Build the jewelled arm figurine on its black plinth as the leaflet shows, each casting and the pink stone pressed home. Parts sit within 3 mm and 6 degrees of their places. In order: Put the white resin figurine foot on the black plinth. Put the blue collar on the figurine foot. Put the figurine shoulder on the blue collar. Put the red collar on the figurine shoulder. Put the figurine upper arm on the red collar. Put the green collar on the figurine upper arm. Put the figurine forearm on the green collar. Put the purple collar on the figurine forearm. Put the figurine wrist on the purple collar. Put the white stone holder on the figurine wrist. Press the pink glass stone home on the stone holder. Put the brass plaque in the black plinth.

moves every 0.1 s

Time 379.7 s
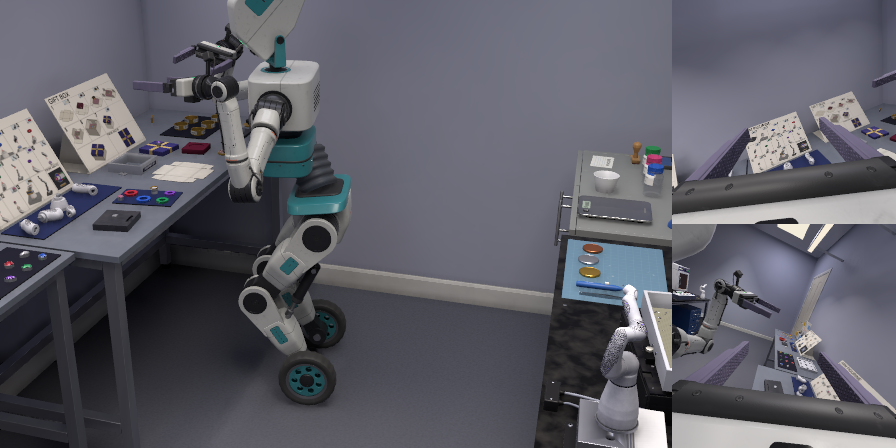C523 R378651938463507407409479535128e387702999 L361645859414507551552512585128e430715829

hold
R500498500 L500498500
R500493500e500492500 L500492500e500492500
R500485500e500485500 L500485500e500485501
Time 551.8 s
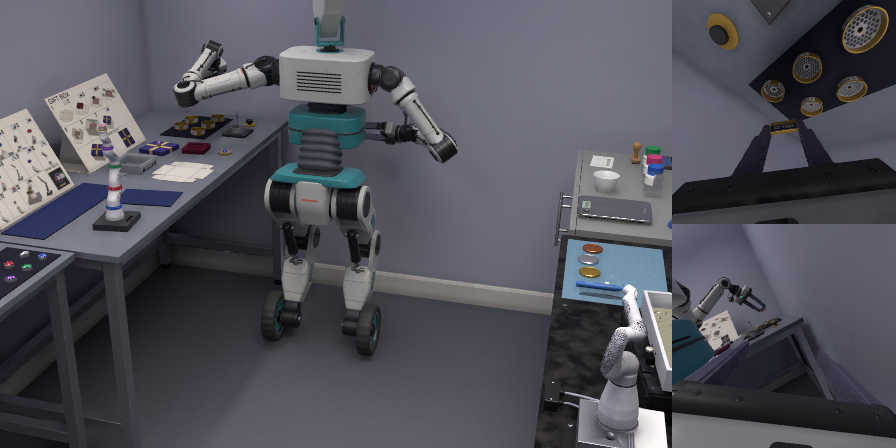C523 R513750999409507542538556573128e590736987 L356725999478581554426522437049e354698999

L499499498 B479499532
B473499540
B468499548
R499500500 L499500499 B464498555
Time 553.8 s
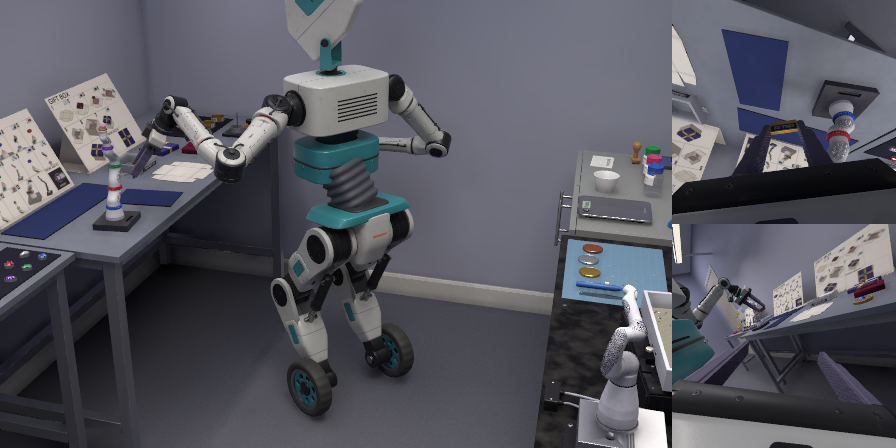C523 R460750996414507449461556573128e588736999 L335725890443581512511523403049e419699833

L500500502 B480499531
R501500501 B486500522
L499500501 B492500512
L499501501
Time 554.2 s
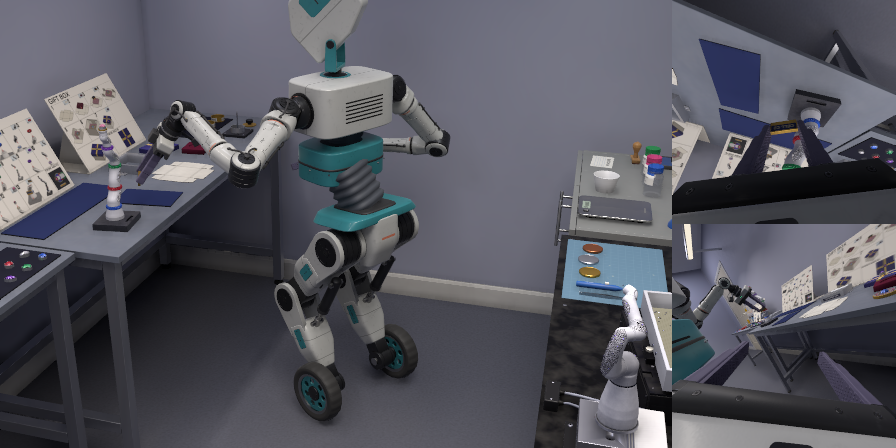C523 R461749990418507444457556571128e587736999 L342725877442581509517522404049e430699823

hold
hold
L500500500500501500500
hold
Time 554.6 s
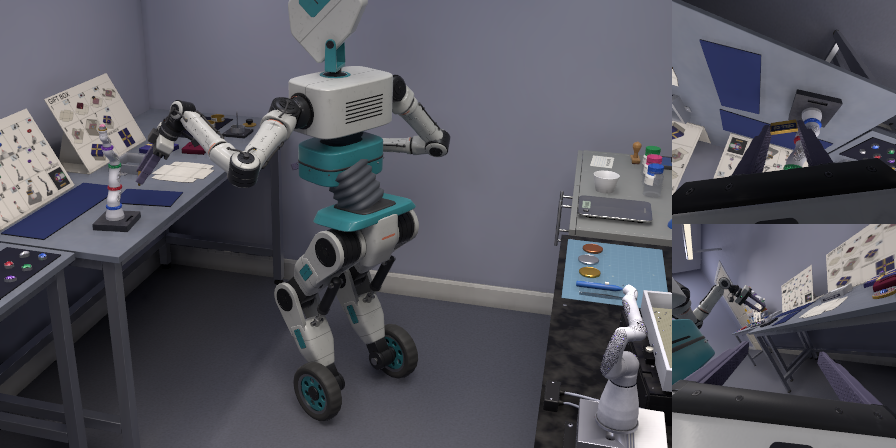C523 R461750990417507444457556571128e587736999 L341725878443581509516522404049e430699823

hold
L499503497499501499500
L498506492497503499500
L496511486495506498500
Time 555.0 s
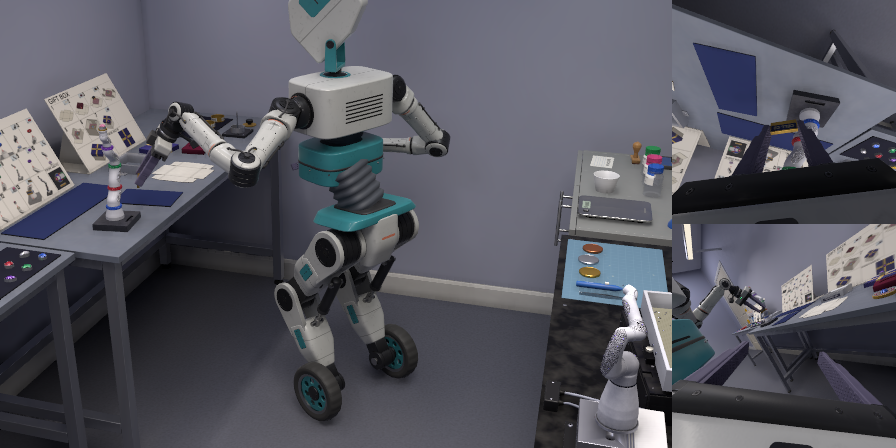C523 R461750990418507444457556571128e587736999 L341727876444582509513519403049e430698823

L494516480493509496500
L492521476491511495500
L491524473490512495500e501497499
L492524475491512496500e500499500
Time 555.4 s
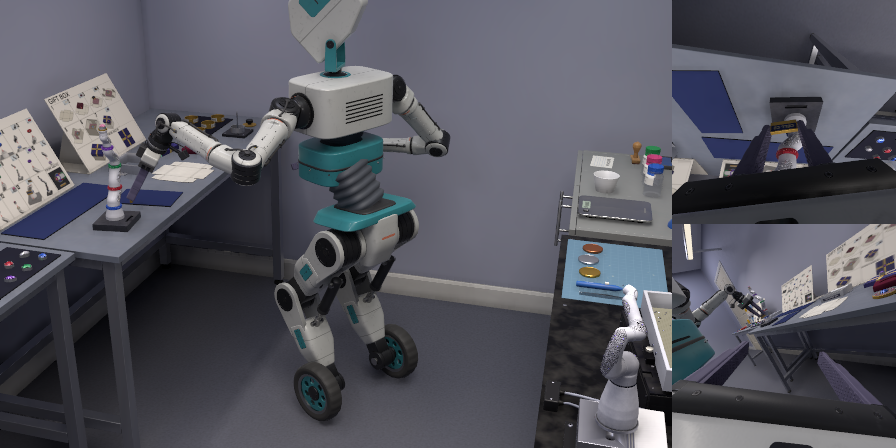C523 R461750990417507444457556571128e587736999 L337736865452587507497506400049e432697822

L494523479493510496500
L496521485495506497500
L497517491497504498500
L499512496
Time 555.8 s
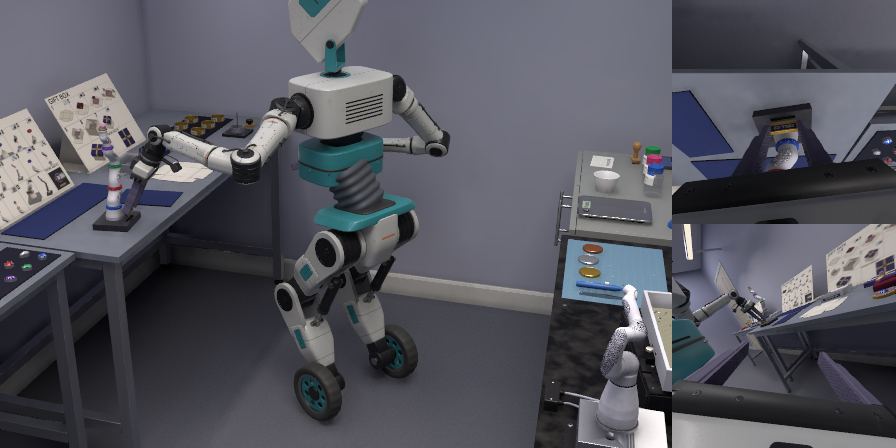C523 R461750990417507444457556571128e587736999 L336745859456590506487500401049e431696822

L500507499
L500503500
hold
hold
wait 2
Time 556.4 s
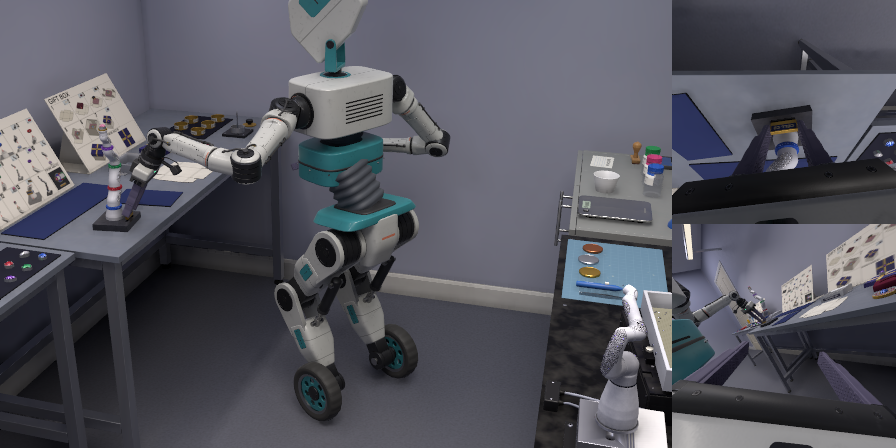C523 R461750990418507444457556571128e587736999 L336746859456590505487500401049e432696822

L499501501
L498503501500500499500
L498506501500500498500
L499508501
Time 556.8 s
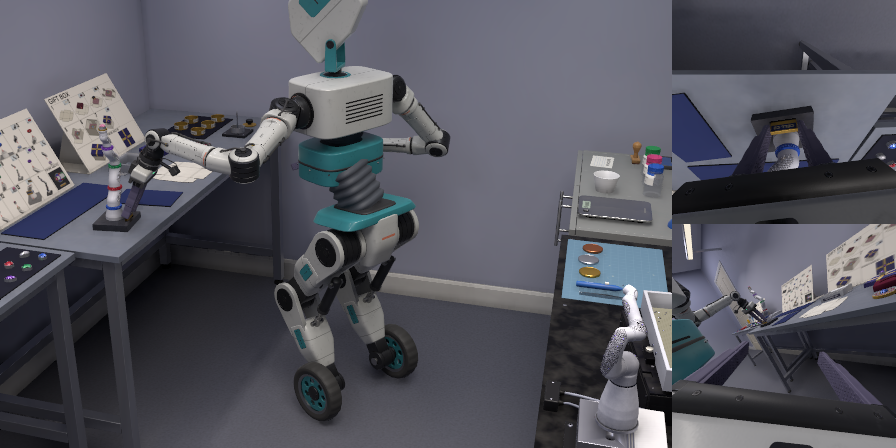C523 R461750990418507444457556571128e587736999 L335748859458590506487500401049e430695822

L500507501
L501508500
L501509500
hold
hold
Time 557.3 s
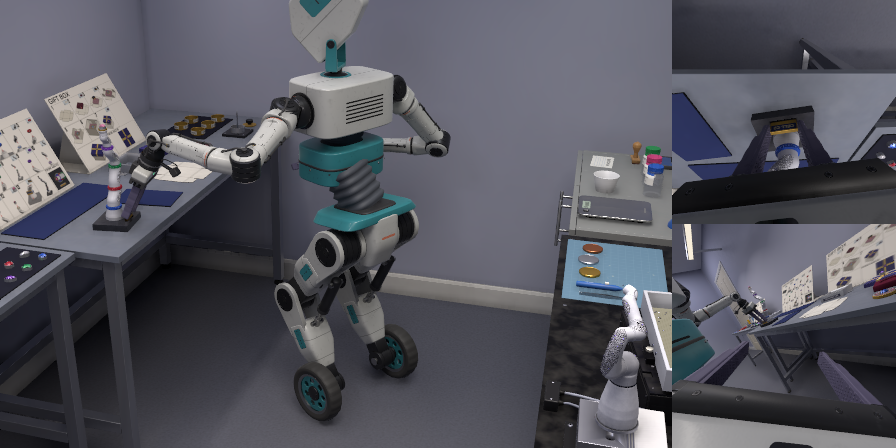C523 R461750990418507444457556571128e587736999 L335748859456590506487501401049e431695822

L501507500
L501504500e496502502
L501501500
L501497500
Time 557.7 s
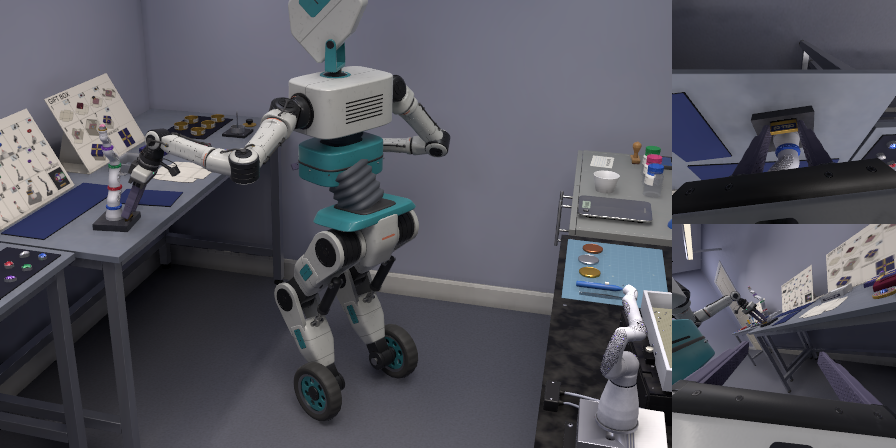C523 R461750990417507444457556571128e587736999 L335748860458590506487500401049e430696822

L500495500
L500494500
hold
hold
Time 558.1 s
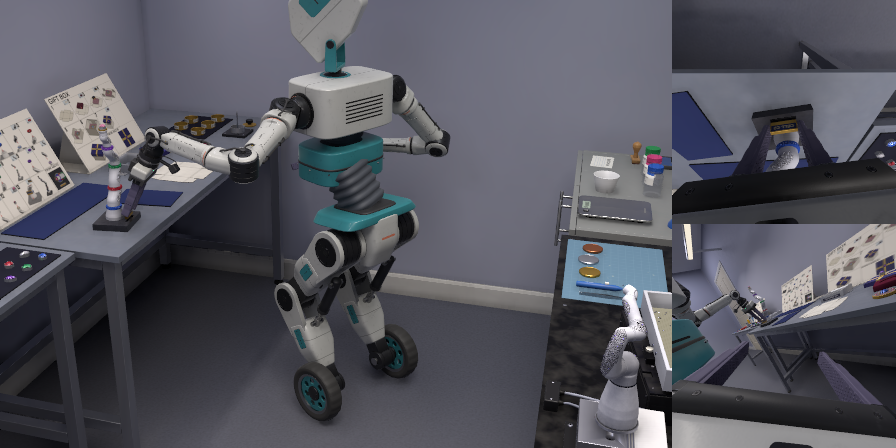C523 R461750990418507444457556571128e587736999 L335746859458591506487500401049e430695822

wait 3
L499501500
L499503501500500499500
L500506501
L500508500
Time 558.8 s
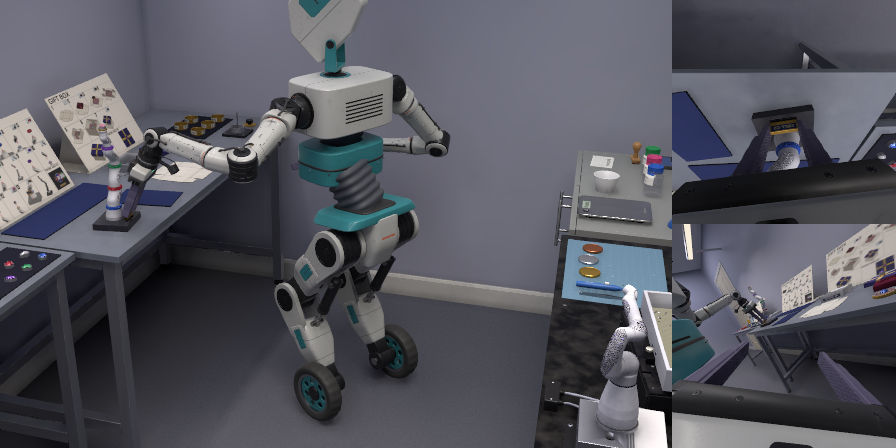C523 R461750990418507444457556571128e587736999 L335748860459591506487500401049e429695822

L500508500
L501508499
hold
hold
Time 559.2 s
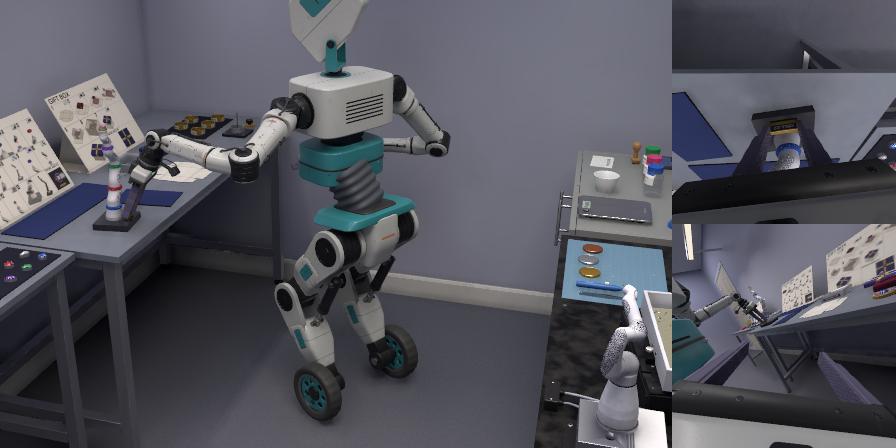C523 R461750990417507444457556571128e587736999 L335748860457590506487501401049e430695822

hold
L501506500
L501504500
L501500500
L501497499
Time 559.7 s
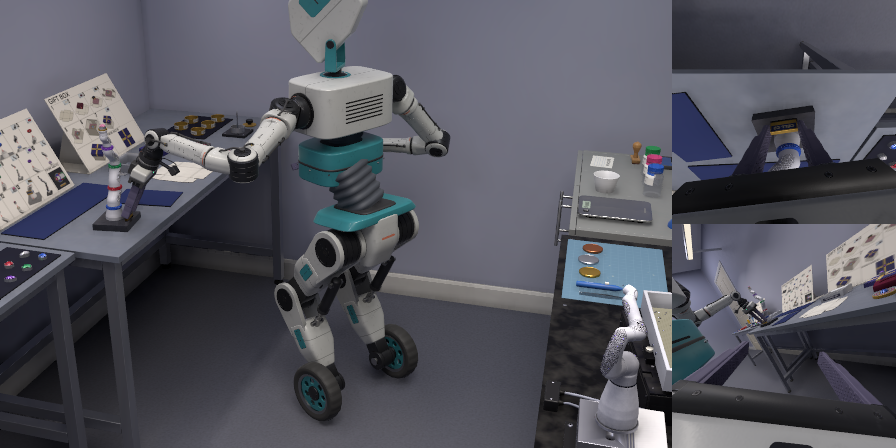C523 R461750990417507444457556571128e587736999 L335748860459591506487500401049e430695822

L500495500
L500494500
hold
hold
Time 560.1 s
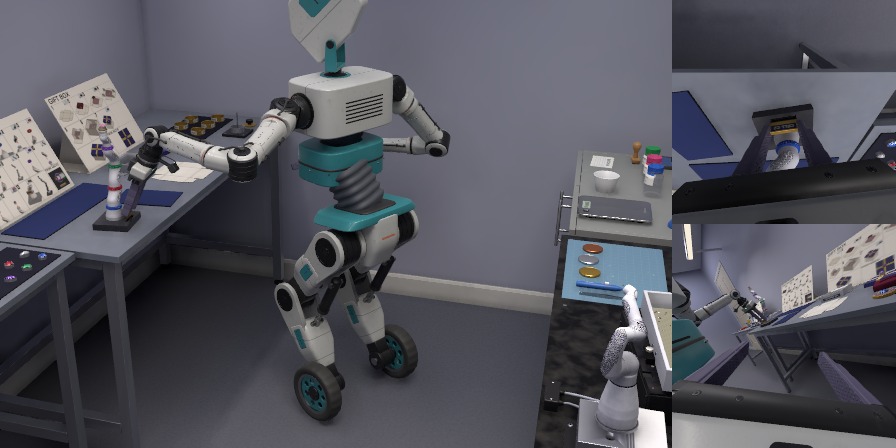C523 R461750990418507444457556571128e587736999 L335746860459591505487500401049e429694822

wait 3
L499501501
L499503501e499503501
L499506501e500505501
L499509500
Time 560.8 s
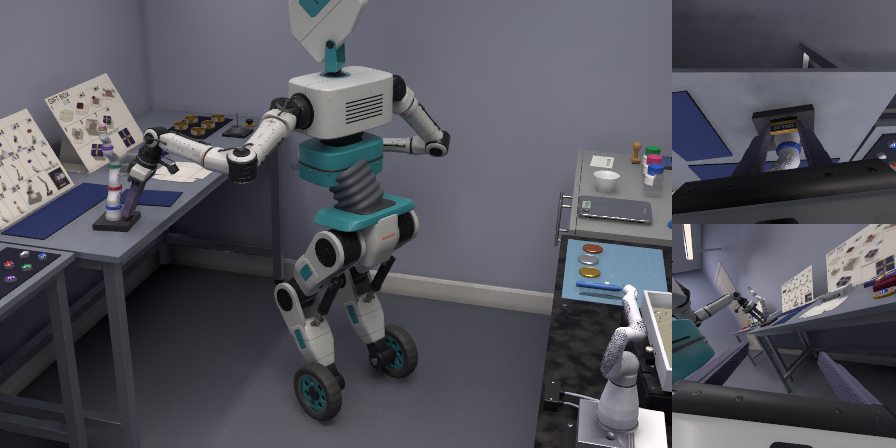C523 R461750990417507444457556571128e587736999 L335748860459591506487500401049e429696823

L500508500
L501509499
hold
hold
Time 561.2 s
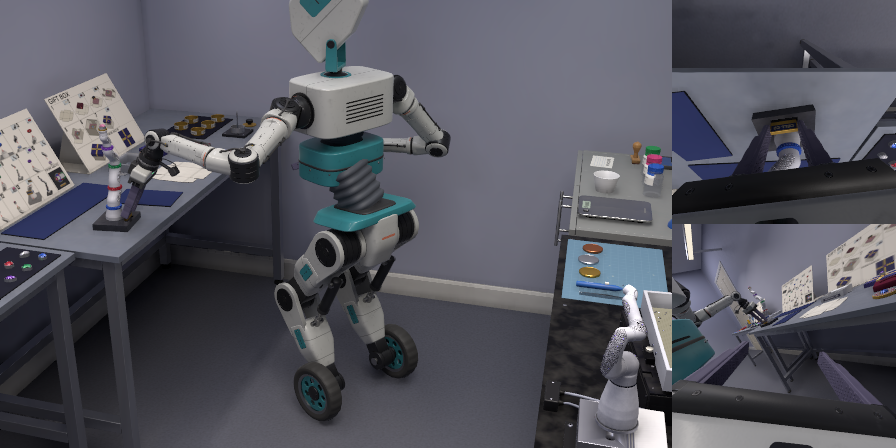C523 R461750990417507444457556571128e587736999 L334748860457590506487501401049e430696822

hold
L500507499
L500505499
L500501499
L501497499
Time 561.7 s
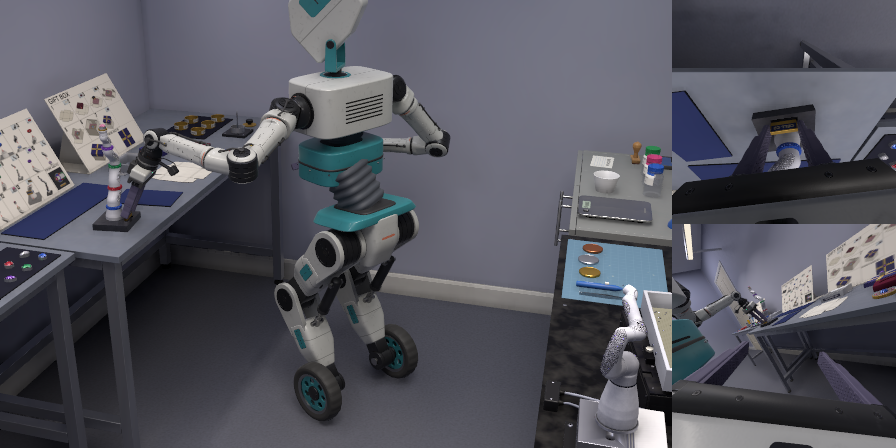C523 R461750990417507444457556571128e587736999 L334748860459591506487501401049e429696823

L500495499
L500494501
hold
hold
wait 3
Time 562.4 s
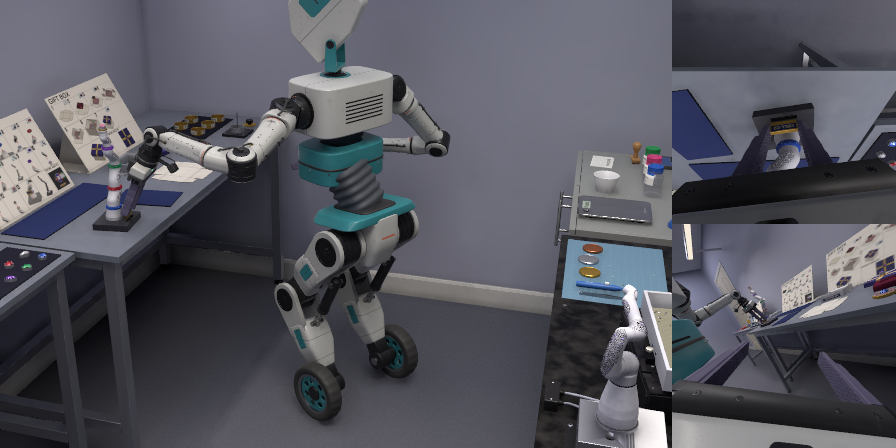C523 R461750990418507444457556571128e587736999 L334746860459591506487500401049e429695823

L501501499500501500500
L502503498
L502506498
L501509499
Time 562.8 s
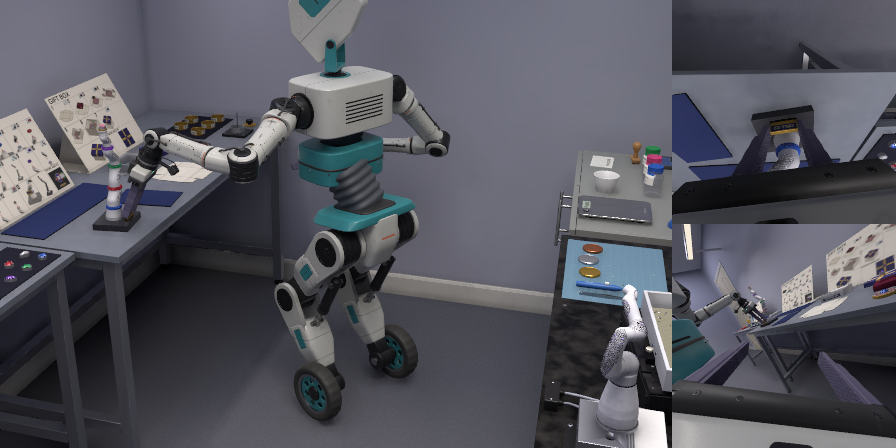C523 R461750990418507444457556571128e587736999 L335748860459591506486500401049e429695822

L501508500
L501509499499500499500
hold
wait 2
L501507499
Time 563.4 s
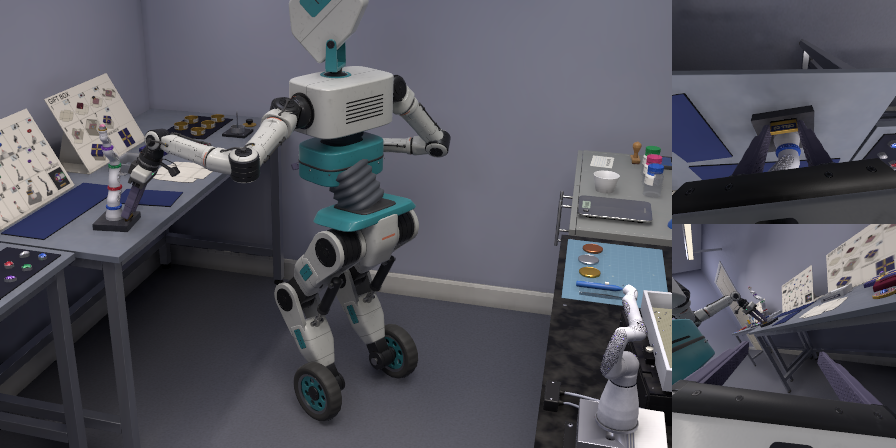C523 R461750990417507444457556571128e587736999 L335748860458590506486500401049e430695822

L501505499
L501501499
L501498500
L501496500
